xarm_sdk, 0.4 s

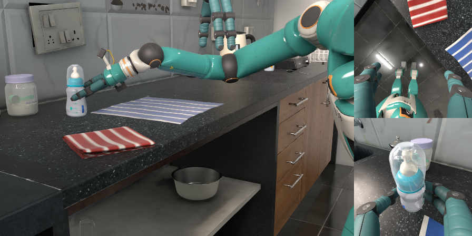R 719 -418 900, 88 -16 -46, -17 -98 1, 45, tips 0 -34 145, 12 28 147, -12 27 147. L 435 -65 1053, 0 0 -100, 0 -100 0, 126, tips 0 75 145, 12 -74 147, -12 -74 147. Camera 682 699 1078, -21 -95 -22, -98 22 -1
right.set_servo_cartesian([719.3, -417.8, 900.5, 178.4, -62.9, -8.6])
right.set_gripper_position(301)
right.move_thumb(0.0, -34.2, 145.4)
right.move_index(11.5, 27.8, 146.6)
right.move_middle(-11.5, 27.3, 146.7)
left.set_servo_cartesian([434.6, -64.7, 1053.1, 180.0, 0.0, 0.1])
left.set_gripper_position(850)
left.move_thumb(0.0, 75.1, 145.4)
left.move_index(11.5, -74.1, 146.5)
left.move_middle(-11.5, -74.1, 146.5)

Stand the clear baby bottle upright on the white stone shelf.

right.set_servo_cartesian([701.1, -429.7, 948.3, 180.1, -62.7, -9.9])
right.set_gripper_position(204)
right.move_thumb(0.0, -16.6, 141.3)
right.move_index(11.5, 14.3, 142.7)
right.move_middle(-11.5, 13.3, 142.8)
left.set_servo_cartesian([434.5, -64.7, 1053.1, 180.0, 0.0, 0.1])
